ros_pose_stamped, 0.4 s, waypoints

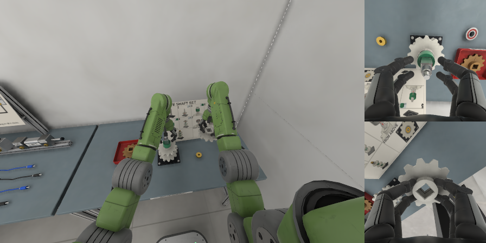R 562 -246 243, 0 0 -100, -64 -77 1, 33, tips 19 -24 145, 18 25 145, -18 24 146, -18 -24 145. L 582 1 199, 0 0 -100, 0 100 0, 48, tips 19 33 146, 18 -32 146, -18 -33 147, -18 33 146. Base. Camera 117 -15 760, 72 -12 -68, -17 -99 0
right_pose: {position: {x: 0.5624, y: -0.2465, z: 0.2432}, orientation: {x: 0.940, y: -0.342, z: -0.001, w: 0.003}}
right_gripper: {position: 0.0331}
right_thumb: {thumb_x: 0.0186, thumb_y: -0.0243, thumb_z: 0.1453}
right_index: {index_x: 0.0184, index_y: 0.0248, index_z: 0.1455}
right_middle: {middle_x: -0.0184, middle_y: 0.0240, middle_z: 0.1455}
right_ring: {ring_x: -0.0184, ring_y: -0.0237, ring_z: 0.1453}
left_pose: {position: {x: 0.5821, y: 0.0012, z: 0.1994}, orientation: {x: 0.000, y: -1.000, z: 0.001, w: 0.001}}
left_gripper: {position: 0.0484}
left_thumb: {thumb_x: 0.0190, thumb_y: 0.0327, thumb_z: 0.1460}
left_index: {index_x: 0.0184, index_y: -0.0318, index_z: 0.1464}
left_middle: {middle_x: -0.0184, middle_y: -0.0327, middle_z: 0.1465}
left_ring: {ring_x: -0.0184, ring_y: 0.0332, ring_z: 0.1463}
base: {forward: 0.0000, left: 0.0000, turn_left: 0.000}

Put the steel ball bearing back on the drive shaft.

right_pose: {position: {x: 0.5622, y: -0.2457, z: 0.2440}, orientation: {x: 0.940, y: -0.342, z: 0.000, w: 0.002}}
right_gripper: {position: 0.0187}
right_thumb: {thumb_x: 0.0173, thumb_y: 0.0038, thumb_z: 0.1323}
right_index: {index_x: 0.0194, index_y: -0.0152, index_z: 0.1245}
right_middle: {middle_x: -0.0174, middle_y: -0.0140, middle_z: 0.1265}
right_ring: {ring_x: -0.0174, ring_y: 0.0133, ring_z: 0.1273}
left_pose: {position: {x: 0.5782, y: 0.0216, z: 0.2534}, orientation: {x: 0.000, y: -1.000, z: 0.003, w: 0.003}}
left_gripper: {position: 0.0535}
left_thumb: {thumb_x: 0.0182, thumb_y: 0.0348, thumb_z: 0.1468}
left_index: {index_x: 0.0184, index_y: -0.0348, index_z: 0.1469}
left_middle: {middle_x: -0.0184, middle_y: -0.0338, middle_z: 0.1468}
left_ring: {ring_x: -0.0184, ring_y: 0.0352, ring_z: 0.1463}
base: {forward: -0.0002, left: -0.0002, turn_left: 0.000}
